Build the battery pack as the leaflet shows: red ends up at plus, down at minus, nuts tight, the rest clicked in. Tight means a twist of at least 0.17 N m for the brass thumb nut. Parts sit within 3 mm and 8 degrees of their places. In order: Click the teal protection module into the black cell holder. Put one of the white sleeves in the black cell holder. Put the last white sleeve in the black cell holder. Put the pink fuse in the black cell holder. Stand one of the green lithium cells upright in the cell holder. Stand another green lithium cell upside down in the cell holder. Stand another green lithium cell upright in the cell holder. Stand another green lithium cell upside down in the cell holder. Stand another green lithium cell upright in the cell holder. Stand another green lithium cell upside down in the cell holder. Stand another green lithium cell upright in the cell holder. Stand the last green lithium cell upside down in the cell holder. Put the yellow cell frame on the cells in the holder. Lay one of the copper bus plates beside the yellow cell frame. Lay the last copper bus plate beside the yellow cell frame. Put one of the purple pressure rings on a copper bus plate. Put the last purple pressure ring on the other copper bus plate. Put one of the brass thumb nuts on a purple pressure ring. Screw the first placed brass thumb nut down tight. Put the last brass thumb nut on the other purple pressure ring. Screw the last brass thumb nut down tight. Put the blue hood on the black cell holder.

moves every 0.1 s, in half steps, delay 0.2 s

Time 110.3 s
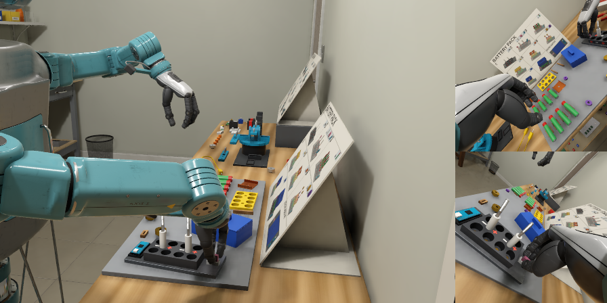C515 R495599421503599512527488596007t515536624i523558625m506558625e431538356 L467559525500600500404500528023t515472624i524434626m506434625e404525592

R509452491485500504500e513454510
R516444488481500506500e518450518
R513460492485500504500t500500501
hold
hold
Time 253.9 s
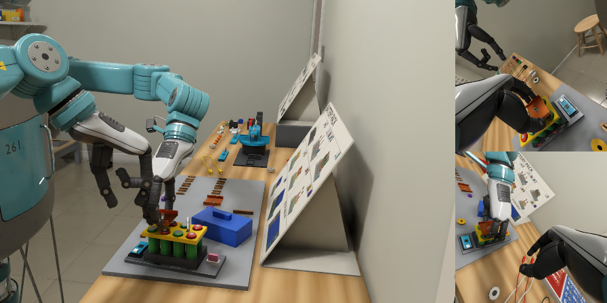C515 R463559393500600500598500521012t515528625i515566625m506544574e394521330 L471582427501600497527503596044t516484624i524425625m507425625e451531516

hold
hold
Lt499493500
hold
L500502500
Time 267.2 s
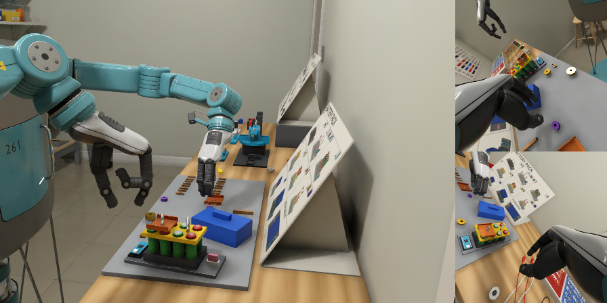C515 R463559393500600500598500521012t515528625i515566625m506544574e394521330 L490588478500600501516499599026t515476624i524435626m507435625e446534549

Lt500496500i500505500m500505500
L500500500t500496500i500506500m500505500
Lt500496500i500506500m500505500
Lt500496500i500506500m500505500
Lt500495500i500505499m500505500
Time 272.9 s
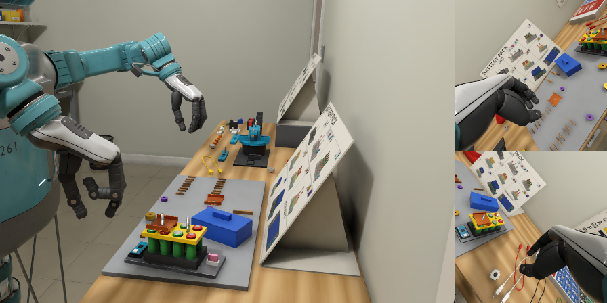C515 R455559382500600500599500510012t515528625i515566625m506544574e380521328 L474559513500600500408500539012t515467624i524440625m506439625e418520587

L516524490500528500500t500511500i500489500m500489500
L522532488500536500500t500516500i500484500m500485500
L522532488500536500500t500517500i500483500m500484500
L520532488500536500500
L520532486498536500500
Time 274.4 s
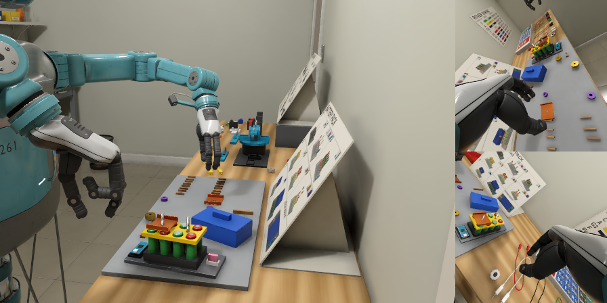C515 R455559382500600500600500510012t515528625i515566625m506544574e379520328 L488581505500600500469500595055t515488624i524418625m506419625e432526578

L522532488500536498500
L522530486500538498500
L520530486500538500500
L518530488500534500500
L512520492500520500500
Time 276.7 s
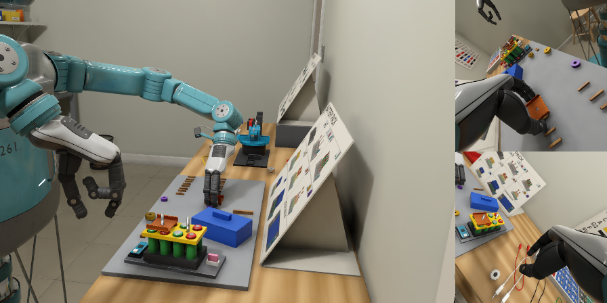C515 R455559383500600500600500510012t515528625i515566625m506544574e380521328 L493602499501600500514500599055t515488624i524418625m506419625e444538563

Lt499500500i500505500m500505500
Lt500501500i500505500m500505500
Li500501500m500499500
Lt500494500m500500499
Lt500490499i499501499m500501499
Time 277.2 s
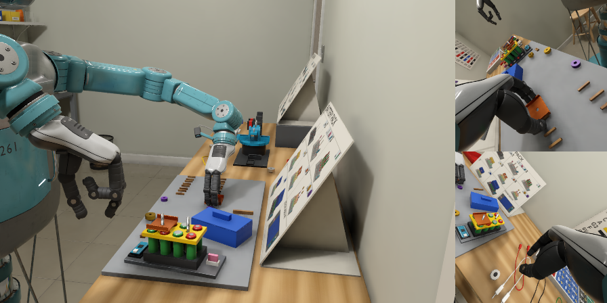C515 R455559382500600500600500510012t515528625i515566625m506544574e380521328 L493602499500600500514500599048t515488624i524424625m506424625e444538563

L500500500i499502500m500503500
L500488500
L500474494t500494500i500503500m500504500
L496460468500502500500t500494500i500505500m500505499
L491452438t500495500
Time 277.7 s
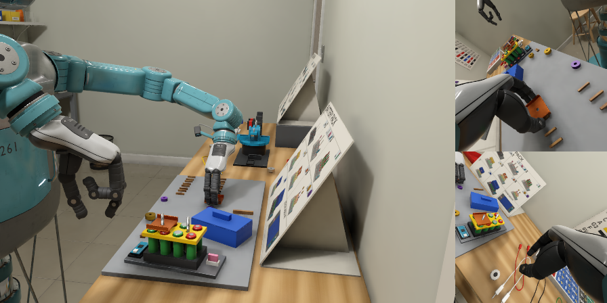C515 R455559383500600500600500510012t515528625i515566625m506544574e380521328 L493601499500600500514500599043t515482624i523424625m506424625e444538563

L489448414500504500500t500496500i500504500m500503500e529474460
L487454404500504500500t500500501i500502500m500501501e531474452
L491472434500504500500t500497500i500505500m500503501
L496490474t500496500m500504500
Lt500495500i500505500m500505500
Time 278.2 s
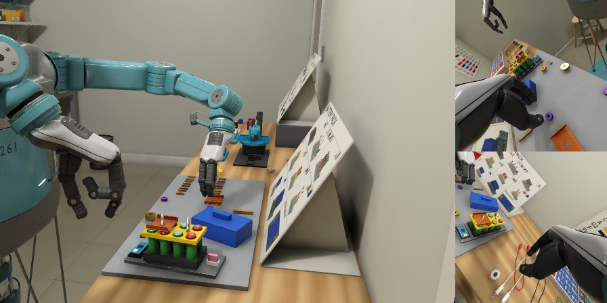C515 R455559382500600500600500510012t515528625i515566625m506544574e380521328 L490589481500600500517500599032t515477625i523430625m506429625e449533556

Lt500496500i500505500m500505500
Lt500496500i500505500m500505500
Lt500496500i500505500m500505500
L500500500t500496500i500505500m500505500
Lt500495500i500505500m500505500
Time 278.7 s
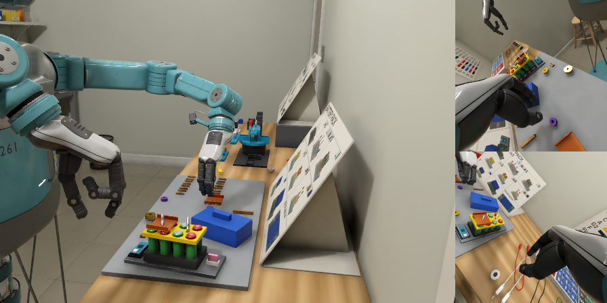C515 R455559382500600500600500510012t515528625i515566625m506544574e380521328 L490589480500600500518500598018t516471624i524438625m506437625e450532554

Lt499495500i500505500m500505500
Lt499495500i500505500m500505500
Lt500495500i500506500m500505500
Lt500495500i500505500m500505500
Lt500495500m500504500
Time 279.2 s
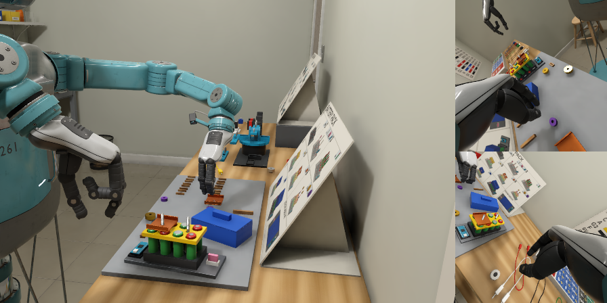C515 R455559382500600500600500510012t515528625i515566625m506544574e380521328 L490589480500600500518500598003t515464625i524445626m506445625e450532554

Lt500498499i500502499m500501499
Lt501494498i499504499m500503499
Lt501493497m500504498
Lt501494498i499503499m500503499
Lt500497499i500502499m500501499
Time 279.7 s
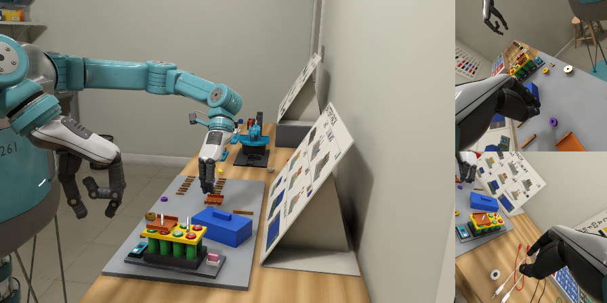C515 R455559383500600500600500510012t515528625i515566625m506544574e380521328 L490589480500600500518500598000t515459624i524449626m506449625e450532554

L500500502t500498500i500500499m500500499
L504500508t500507501i502490502m500490502
L506502514t500521501i502476502m501476502
L508504518t501527500i502467501m500473501
L508504520t500522499i500477499m500481499
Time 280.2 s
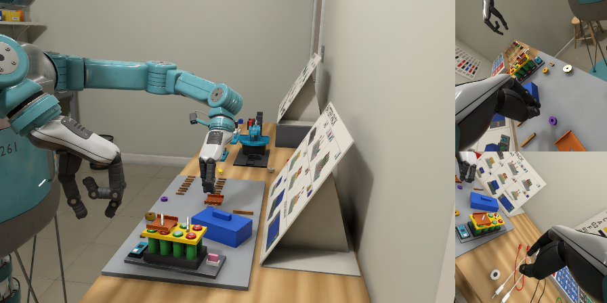C515 R455559382500600500600500510012t515528625i515566625m506544574e380521328 L491589481500600500518500598001t515462625i524448626m506444626e450532555

L510504522500498500500i499486498m499489499
L510504524
L510504526t500502500m500497500
L510504526
L510504526500498500500
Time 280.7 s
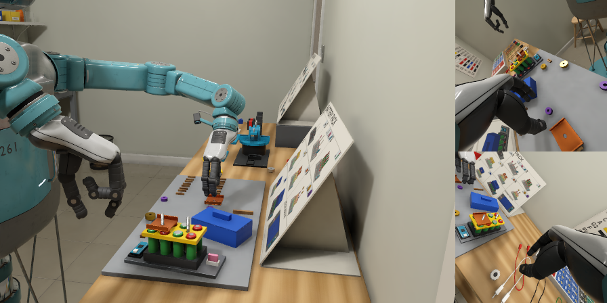C515 R455559383500600500599500510012t515528625i515566625m506544574e380521328 L493590486500600500517500599054t515488624i524418626m506418625e449533557

L510504526
L512504526
L512504524
L510504524500498500500
L508504524
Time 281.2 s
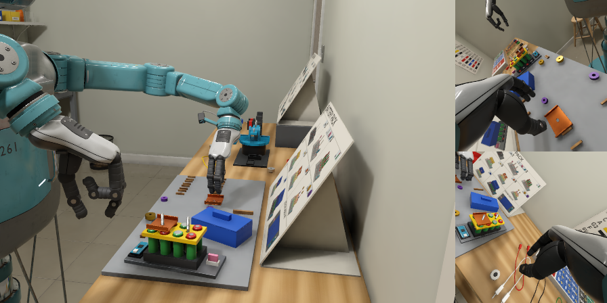C515 R455559383500600500600500510012t515528625i515566625m506544574e380521328 L496591492500600500516500599056t515489624i524418626m506418625e447534559

L508504520
L508504516
L508502516e500494502
L506502514
hold
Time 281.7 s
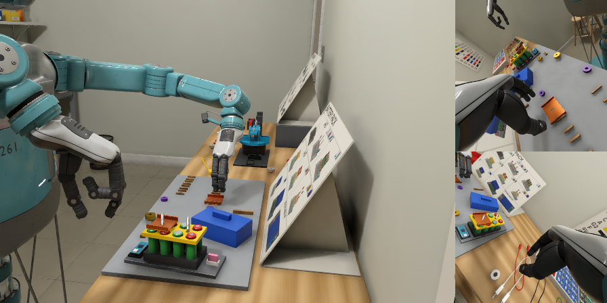C515 R455559382500600500600500510012t515528625i515566625m506544574e380521328 L498592498500600500515500599056t515489624i524418626m506418625e446535560

hold
hold
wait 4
L490520496502496500500
L480540492504494500500
L482540494504496502500
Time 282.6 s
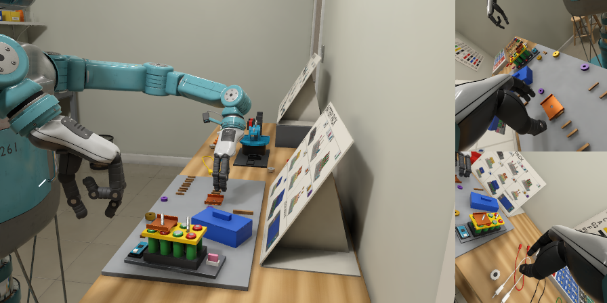C515 R455559383500600500600500510012t515528625i515566625m506544574e380521328 L498592500501600500515500599056t515489624i524418626m506418625e446534561

L490528496
L496518498
L498516500
L500514500
L500512500
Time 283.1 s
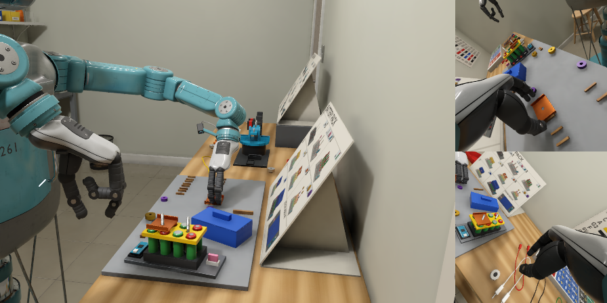C515 R455559382500600500600500510012t515528625i515566625m506544574e380521328 L495600498500600502512498599056t515489624i524418626m506418625e446537561

L500508500
hold
hold
Lt500496500i500503500m500503500
Lt500494500i500505500m500505500
Li500505500
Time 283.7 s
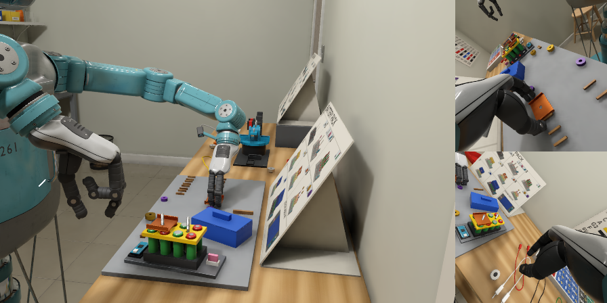C515 R455559383500600500600500510012t515528625i515566625m506544574e380521328 L495602498500600502512498599056t515489624i524418626m507418625e446538561

Lt501500500i500505500m500505500
Lt501501500i500506500m500505500
Li500506500m500505500
Li500501500m500505500
Lm500505500
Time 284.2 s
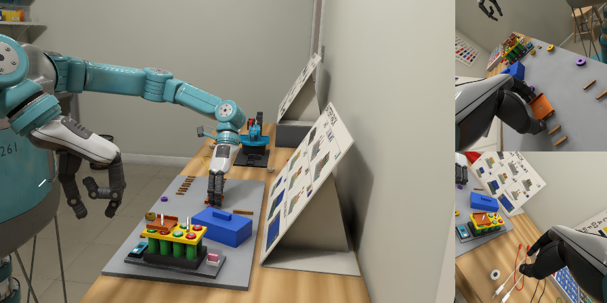C515 R455559382500600500600500510012t515528625i515566625m506544574e380521328 L495602498500600502512498599047t515487624i524425626m506424625e446538561

Lt500497500i499503500m500501500
Lt501492500i499506499m500503499
hold
L500500502t501492499i500506499m500504499
L500498502
L500496502
L502492502i499506499
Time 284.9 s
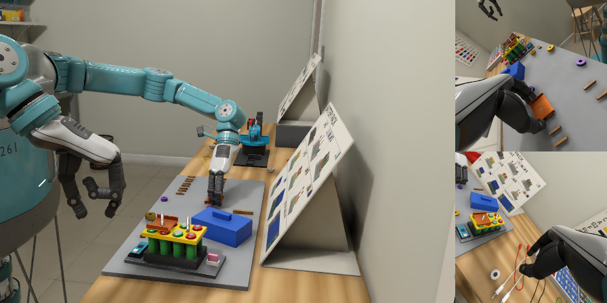C515 R455559382500600500600500510012t515528625i515566625m506544574e380521328 L495602498500600502513498599044t515486624i524427626m507426625e446538561

L502490502
L500488502
L500484502
L502478502
L502484502t500497500i500506499m500504499
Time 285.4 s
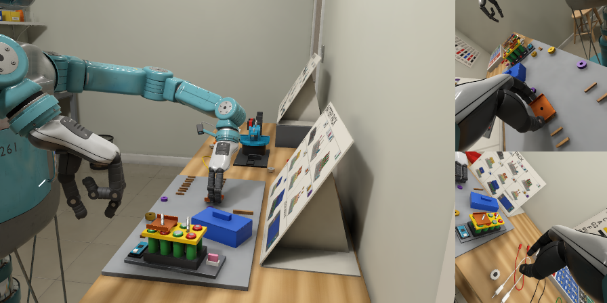C515 R455559382500600500600500510012t515528625i515566625m506544574e380521328 L495600498499600502513498599036t516480624i524429625m507428625e446538561

Lm500504499
Lt500497500i500505500
Lt500497500i499505500m500503500
Li499505499m500503500
Lt500498500i499505499m500504500
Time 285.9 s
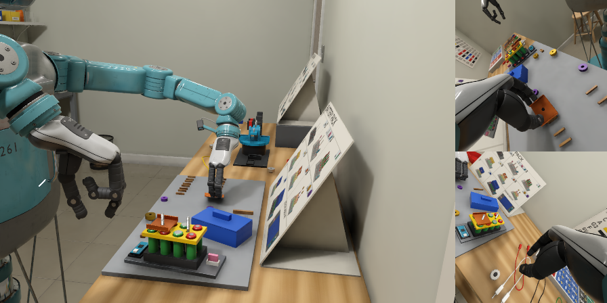C515 R455559382500600500600500510012t515528625i515566625m506544574e380521328 L495597498500600502512498599030t516477624i524432625m507431624e445536562

hold
L500500500
hold
Lt500497499i500506499m500504499
hold
Lt500498500
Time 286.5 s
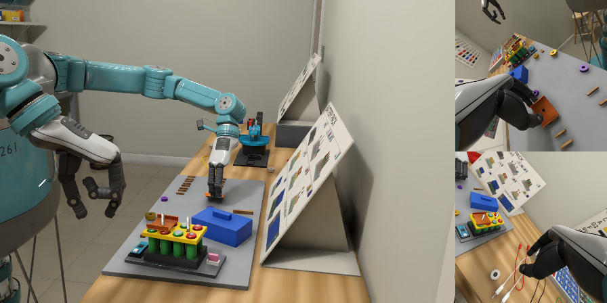C515 R455559382500600500600500510012t515528625i515566625m506544574e380521328 L495597498500600502512498599025t516474624i523434625m507434625e445536562

hold
hold
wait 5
Lt499498500i499505500m500503500
hold
Li499505499
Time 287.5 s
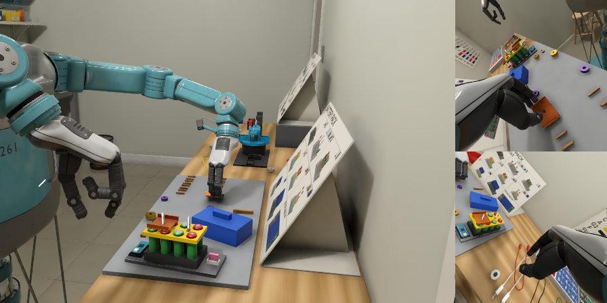C515 R455559382500600500600500510012t515528625i515566625m506544574e380521328 L495597498500600502513498599020t516472623i524437625m507436624e446536562

Lt500499500
hold
hold
hold
Li500503499
hold
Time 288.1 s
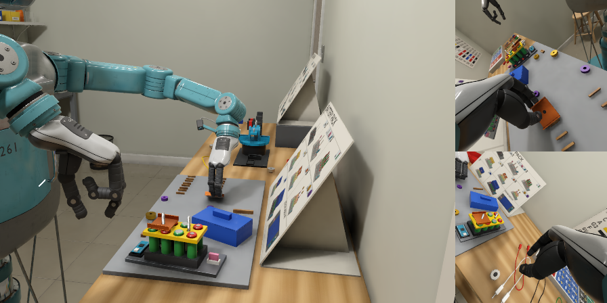C515 R455559382500600500600500510012t515528625i515566625m506544574e380521328 L495597498500600502513498599016t515470623i523439625m507438625e446536562

hold
hold
hold
Lt500497499i499505499m499504499
hold
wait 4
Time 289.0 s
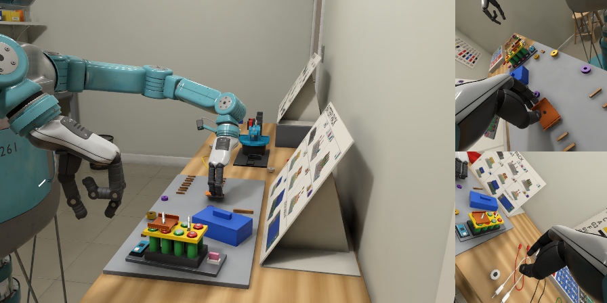C515 R455559382500600500600500510012t515528625i515566625m506544574e380521328 L495597498500600502513498599012t515467623i523440625m506440624e446536562

hold
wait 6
Li500504500
hold
Li500504499m500502500
hold
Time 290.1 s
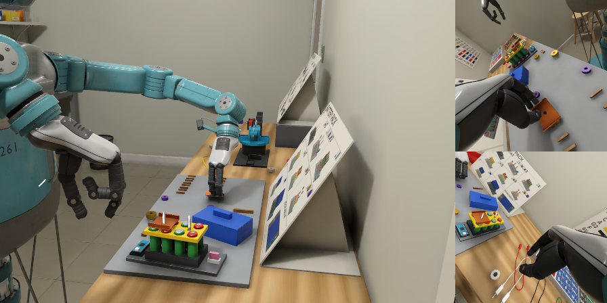C515 R455559382500600500600500510012t515528625i515566625m506544574e380521328 L495597498500600502513498599011t515467622i524441626m506441624e446536562

hold
hold
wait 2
Lt500499500i499504499m500502499
hold
hold
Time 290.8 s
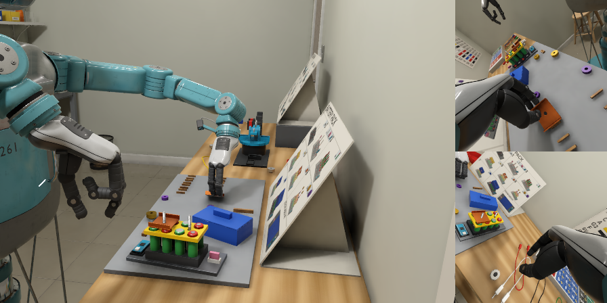C515 R455559382500600500600500510012t515528625i515566625m506544574e380521328 L495597498500600502513498599010t515467622i524442625m506442624e446536562

Lm500501500
hold
Lt500499500m500502500
hold
hold
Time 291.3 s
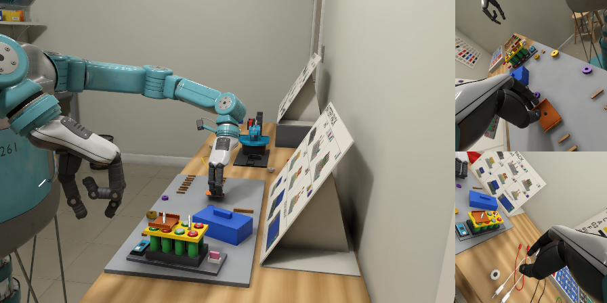C515 R455559382500600500600500510012t515528625i515566625m506544574e380521328 L495597498500600502513498599008t516466622i524443625m506443624e446536562

hold
Lt500499500i500504499
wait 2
Li499503499
Li499503499
Lm500502499
Lt500499500
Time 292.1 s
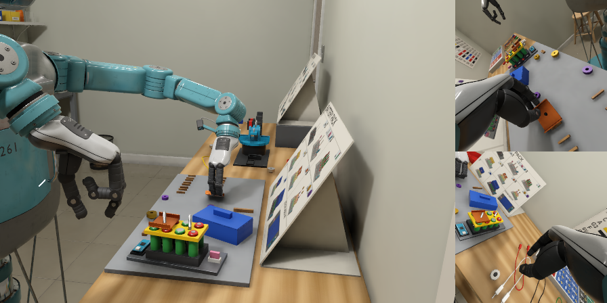C515 R455559382500600500600500510012t515528625i515566625m506544574e380521328 L495597498500600502512498599005t516464622i524444625m506444624e446536562

Lm500502500
Li499503499
Li499504499
hold
hold
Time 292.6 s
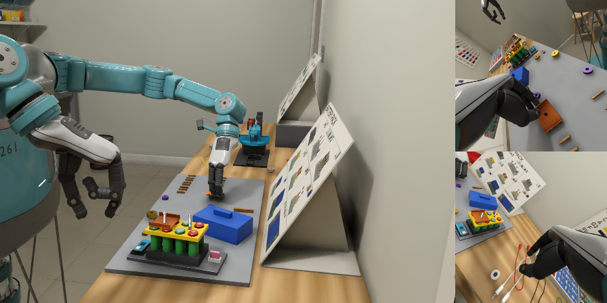C515 R455559382500600500600500510012t515528625i515566625m506544574e380521328 L495597498500600502513498599004t516464622i524445625m506444625e446536562

Lt500499500m500502499
hold
hold
hold
Li500503499
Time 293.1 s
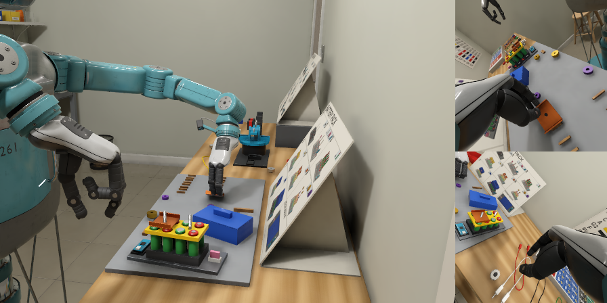C515 R455559382500600500600500510012t515528625i515566625m506544574e380521328 L495597498500600502513498599003t516463622i523446625m506445624e446536562

hold
hold
Li499503499
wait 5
L500508498
L500516494
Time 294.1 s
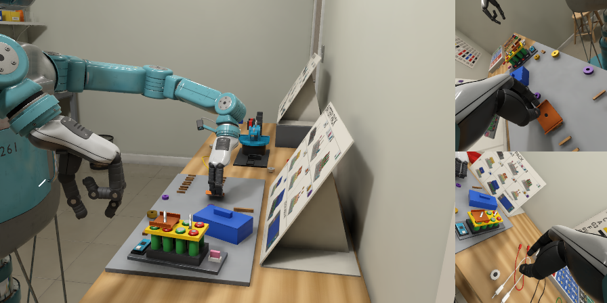C515 R455559382500600500600500510012t515528625i515566625m506544574e380521328 L495597498500600502512498599001t516463622i524446625m506446624e445536562

L500520490498496500500
L500518492498490500500
L498514492498486500500
L496512492498484498500t500499500i500502500
L490508494498488498500i500501500
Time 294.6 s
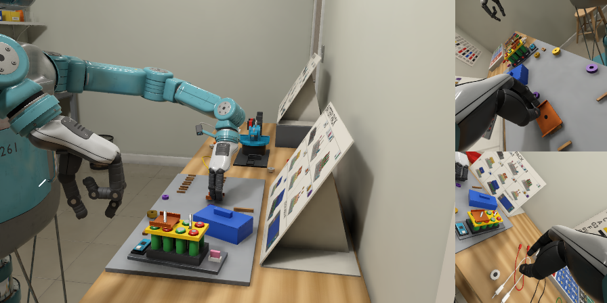C515 R455559383500600500600500510012t515528625i515566625m506544574e380521328 L495601496499600501509499600001t516463623i523448624m506446624e445538561

L484504498i500501500
L480502498i500501500m500501500
L478502498
L476502498m500502500
L476502498t501498500i500501500
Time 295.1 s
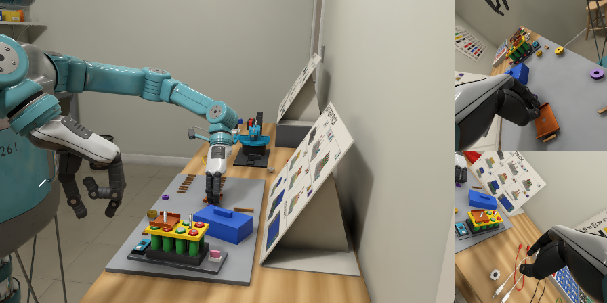C515 R455559383500600500599500510012t515528625i515566625m506544574e380521328 L492602495500600500501500600001t515463623i523449625m506446624e443538564

L476502500
L474502500t502497500i499502500
L474502500m500502499
L476504498m500503499
L486504498t502496499i500503499
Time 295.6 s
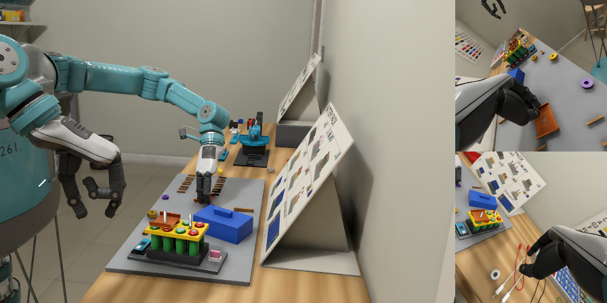C515 R455559382500600500600500510012t515528625i515566625m506544574e380521328 L486602495500600500501500600000t514463623i523449625m506447624e441538568

L494504500m500503499
hold
Lt503496499
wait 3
Lt502498500i500501500m500502500
Lt500501500i500501500m500501500
Li500499500m500499500
Lt500502500i500497500m500498499
Lt501503500i500495500m500497499
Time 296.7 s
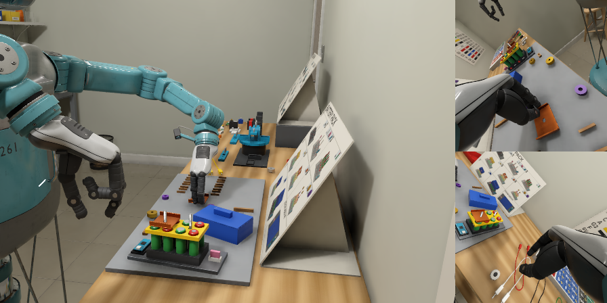C515 R455559382500600500600500510012t515528625i515566625m506544574e380521328 L483602494500600500501500600000t514463623i524450625m507447625e440538569

Lt501504500i500497500m500497500
Lt501507501i500497500m500496501
hold
Lt502507501m500498500
L500502502t502507502
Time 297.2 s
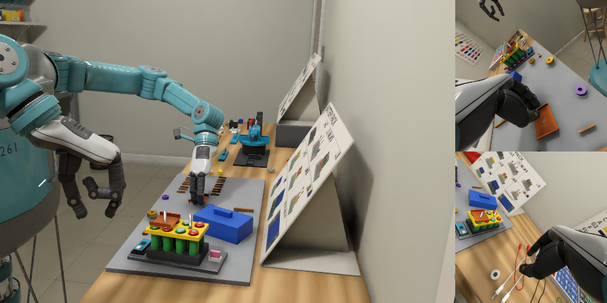C515 R455559382500600500600500510012t515528625i515566625m506544574e380521328 L483602494500600500501500600005t513465622i524446625m507443625e440538569

L500496502t502507502e500490502
L500484502t502507502
L502476504498502500500t502510501i500489500m500493501
L504474508498506500500t500511500i500484500m500487501
L506480514500510500500t500513500i500483500m500482501
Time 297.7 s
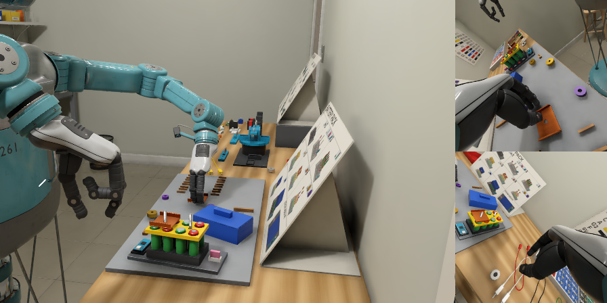C515 R455559383500600500599500510012t515528625i515566625m506544574e380521328 L483600495500600500501500600015t515473624i524445625m507441624e440536570

L508484518500512500500t500513500i500482500m500483500
L508484520500512500500t500508500
L508484520500512502500t500502500
L508484518500512502500
L508486518500512500500
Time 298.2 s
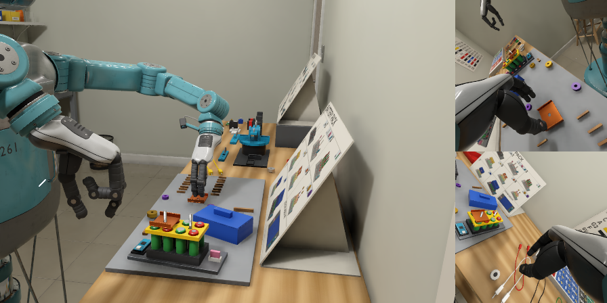C515 R455559383500600500600500510012t515528625i515566625m506544574e380521328 L484595499500600500511500599055t515489625i524419625m507419625e439535570

L506488514500510500500
hold
hold
hold
hold
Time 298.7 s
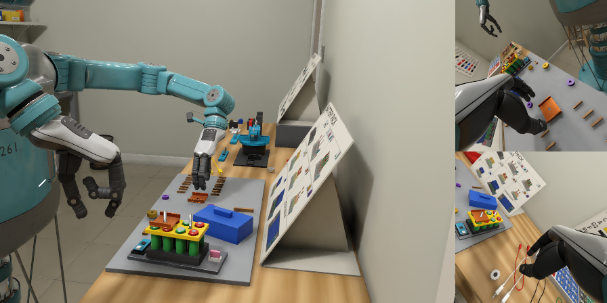C515 R455559383500600500600500510012t515528625i515566625m506544574e380521328 L486592502499600499518501598055t515488625i524418625m507418625e440535570

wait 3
L488520500
L476538500502500498500
L478540500
L488528500
L496520500
L500514500
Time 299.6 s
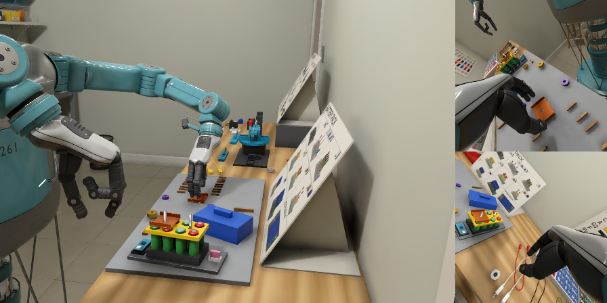C515 R455559383500600500599500510012t515528625i515566625m506544574e380521328 L482598502500600500518500598055t515488625i524418625m507418625e438537571

L500514500
L500514500
hold
hold
Lt500496500i500503500m500502500
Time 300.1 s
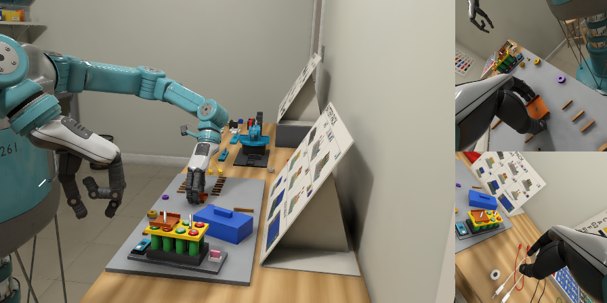C515 R455559383500600500600500510012t515528625i515566625m506544574e380521328 L482602502500600500518500598055t515488625i524418625m507419625e438538571

Lt500493500i500505500m500505500
Lt500494500
Lt500495500i500505500m500505500
Lt500495500i500505500m500505500
Li500505500m499500500
Lt500499500i500501500
Lt500495499i500501500m500502500
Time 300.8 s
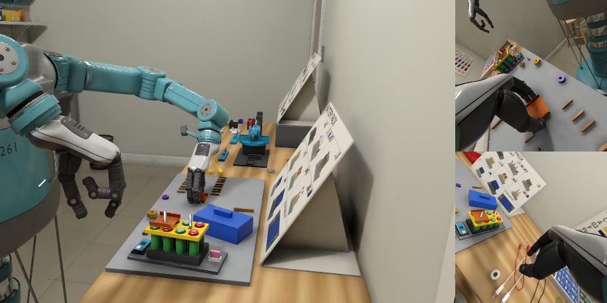C515 R455559382500600500600500510012t515528625i515566625m506544574e380521328 L482602502500600500518500598046t515485625i524424625m507424625e438538571

Lt500492499i499503500m500504500
hold
Li499504499m500504499
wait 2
L500490502e500488502
L500476496
L502458470
